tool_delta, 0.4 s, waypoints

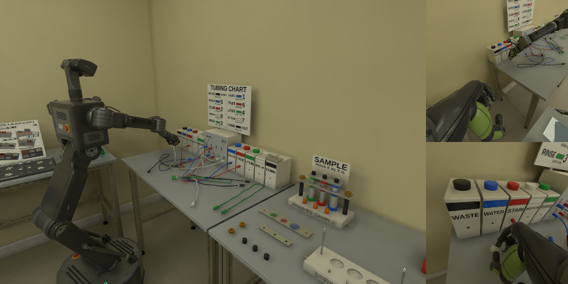R -311 542 1756, -1 90 44, 100 1 1, 2, tips 18 34 106, 19 56 108, 6 45 63, -10 42 56, -22 42 51. L -810 376 1827, 14 90 -42, -95 0 -32, 17, tips 17 -25 106, 17 -70 108, 6 -43 74, -10 -41 66, -21 -39 60. Base. Camera 1445, 0 28 96, 100 1 0

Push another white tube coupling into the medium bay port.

R470526445499503539498t502516491i502485490m500499500r500500500l501500500 L500500500500500500501t500500500m500500500r500500500l500500500 B500500500
